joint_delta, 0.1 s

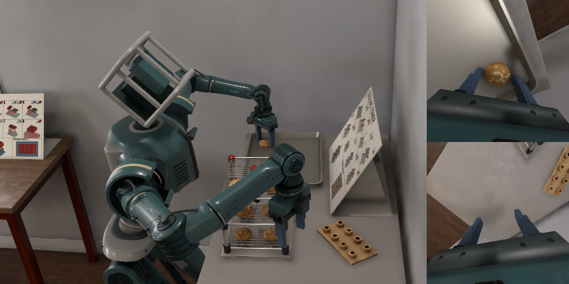R joints 111 57 -88 90 -78 110 -113, 463 -332 261, 0 0 -100, 53 85 0, 70. L joints 86 98 -99 101 -92 77 -132, 318 542 20, 0 0 -100, -70 71 0, 68. Torso joints 362. Base. Camera 539 -1399 1127, -19 85 -49, 98 16 -11

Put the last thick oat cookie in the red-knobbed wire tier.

R506501490501503494499500 L495499494501498488502500 T502 B500500500
